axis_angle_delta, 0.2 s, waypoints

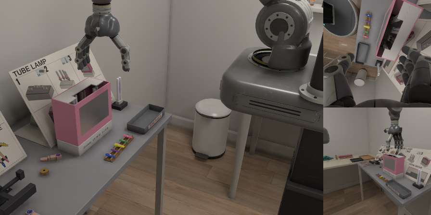R 628 -41 294, 0 0 -100, 97 24 0, 130, tips 0 -78 176, 30 75 178, 0 75 178, -30 75 178. Camera -40 930 765, 36 -80 -48, -90 -43 4

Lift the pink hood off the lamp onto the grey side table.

position: 4.0 5.0 0.1; rotation: 0.01 -0.04 -1.00 11.0; thumb: 0.0 0.0 0.0; index: 0.0 -0.1 0.0; middle: 0.0 -0.1 0.0; ring: 0.0 -0.1 0.0
